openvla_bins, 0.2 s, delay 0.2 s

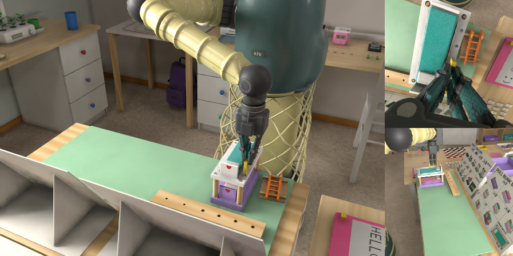R 164 78 1024, 2 86 52, 90 20 -37, 5. Camera 774, -1 -85 -52

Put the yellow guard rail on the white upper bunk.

128 131 130 128 128 128 1
